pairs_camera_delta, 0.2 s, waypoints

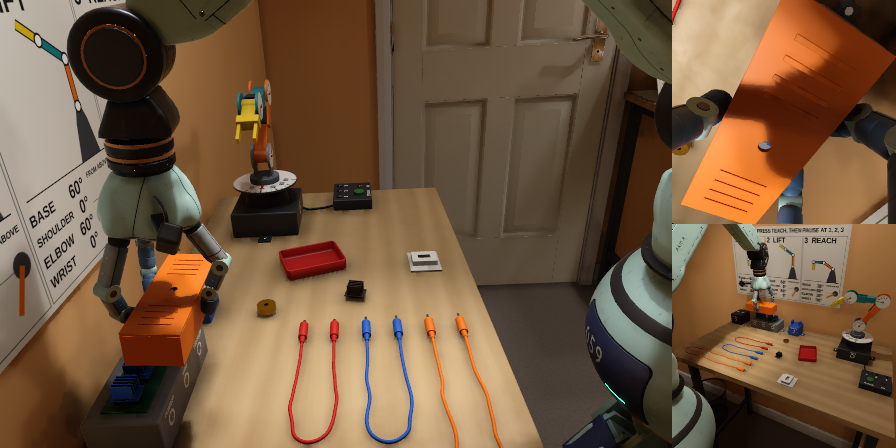R -182 81 541, -2 90 44, -100 -3 1, 55, tips 0 -46 146, 24 20 144, -23 20 144. Base. Camera 433, -6 -90 -43

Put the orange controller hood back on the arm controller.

position x=-20 y=+0 z=+1 rotation rx=+0.0 ry=+0.0 rz=+0.1 grip=-15 thumb thumb_x=+0 thumb_y=+21 thumb_z=-5 index index_x=-8 index_y=-12 index_z=-4 middle middle_x=+8 middle_y=-13 middle_z=-4 | base forward=+0 left=+0 turn_left=+0.0
